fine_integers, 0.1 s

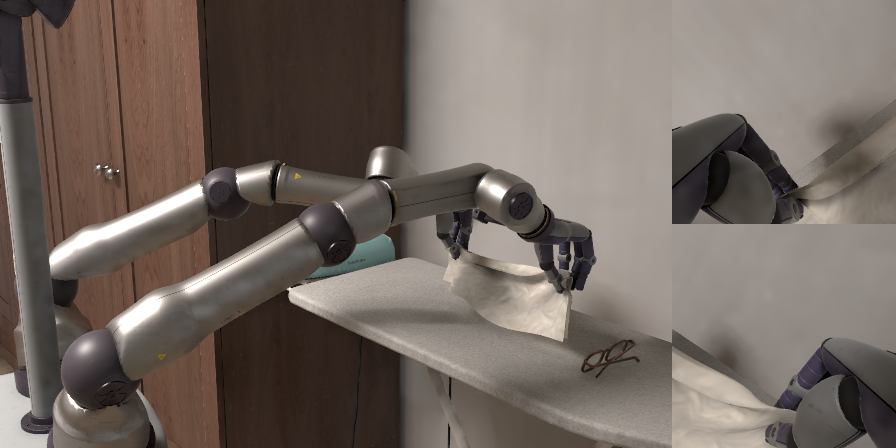R 801 -308 1006, 28 3 -96, 95 13 28, 0, tips 17 37 137, 22 52 137, 6 51 137, -12 53 134. L 762 -56 1005, 27 3 -96, -95 -13 -27, 0, tips 18 -37 137, 23 -54 138, 5 -54 138, -12 -53 134. Camera -211 -1342 1488, 46 85 -26, 88 -48 -1
80124,-30763,100607,19337,22043,3080,0,1684,3740,13681,2249,5244,13723,550,5101,13706,-1192,5279,13377,76231,-5624,100522,-21961,19269,-2713,24,1758,-3707,13667,2263,-5408,13779,550,-5353,13774,-1193,-5296,13408

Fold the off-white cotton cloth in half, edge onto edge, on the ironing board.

81057,-30322,100237,19089,21737,3703,0,1872,6144,12782,2144,3885,13102,550,4493,13371,-1239,5293,13374,77162,-5081,100147,-21626,18997,-3044,0,1960,-6192,12763,2175,-3848,13123,550,-4671,13412,-1239,-5303,13395
